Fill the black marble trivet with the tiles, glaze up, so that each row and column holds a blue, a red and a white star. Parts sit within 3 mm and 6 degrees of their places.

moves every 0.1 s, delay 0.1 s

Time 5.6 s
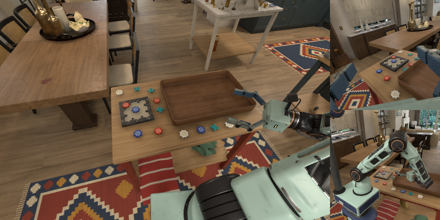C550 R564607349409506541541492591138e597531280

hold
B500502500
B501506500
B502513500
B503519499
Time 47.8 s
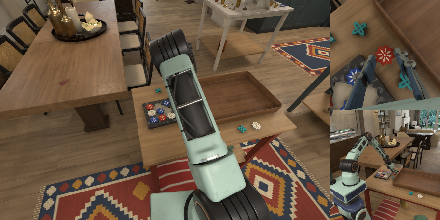C550 R523676425506587549599501488049e505548337

R489491487499482500500e514485495
R488496487500481501500e508491497
R488498487500481501500e506494498
R489500487500482501500e510495499
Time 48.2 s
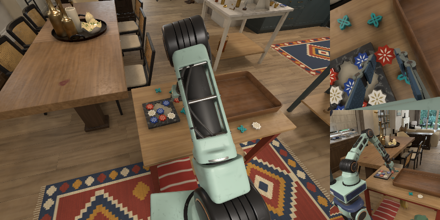C550 R518671419491587549599501517049e512540334

R488501487499482500500e511496500
R488501486499482500500e508497500
R487501486500482500500e505499500
R487503486500482501500e504501501
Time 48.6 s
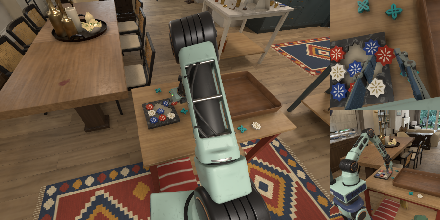C550 R513671414480587545592501540049e515539334

R488505485499484501500
R490507487499488500500
R491508490500492500500
R495506495
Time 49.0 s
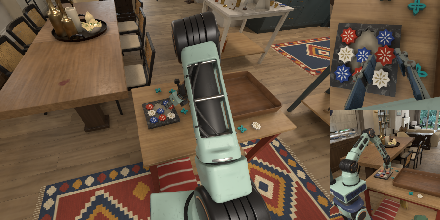C550 R507673408469587539579501561049e516539335

R499502498
hold
hold
R500503500500499500500
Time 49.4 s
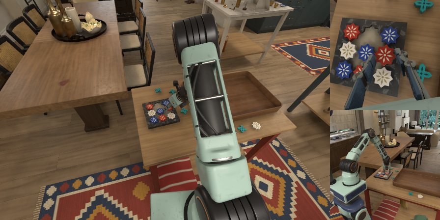C550 R507674407468587538578501562049e516540335

R501505501
R501506501501500499500
R500506500
R499505499500500500500
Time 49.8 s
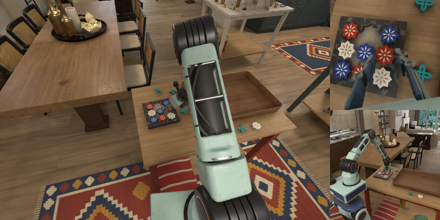C550 R507677407468587539578500563049e516541336

R500504500
R501503501
R500502500500500500515
R500501500500500500509
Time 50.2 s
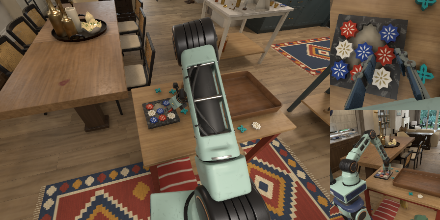C550 R507678407468587539578501563049e517543337

hold
hold
R500499500
R501491500500501500500
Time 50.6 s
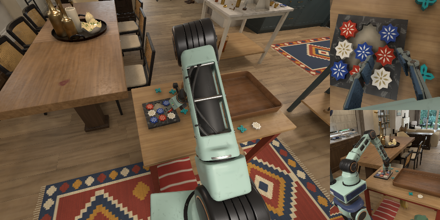C550 R507678407468587539578501563058e517543337

R504482499500503500532
R518477496500506500500
R533479493500509500500
R544487491500511500500
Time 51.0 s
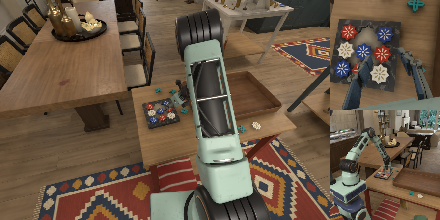C550 R512671406471587541582500558070e518537334

R549495489500511500500
R551499489500511500500e516497499
R551500489500511500500e515499500
R551500489500511500500e517499501
